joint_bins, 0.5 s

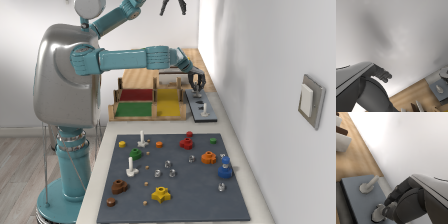R joints 113 30 -108 96 55 -52 67, 642 -94 64, 10 2 -99, 96 26 11, 2, tips 16 37 124, 22 55 125, 4 55 125. L joints 128 12 -56 73 66 -115 51, 562 81 413, 0 0 -100, -100 0 0, 96, tips 15 12 123, 21 -106 124, 4 -106 125. Torso joints 183. Base. Camera 103 -1614 652, 23 88 -41, 97 -25 0

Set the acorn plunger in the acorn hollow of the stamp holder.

127 128 128 128 127 129 128 0 128 128 128 128 128 128 128 128 128 128 128 128 128 128 128 128 255 128 128 128 128 128 128 128 128 128 128 128 128 128
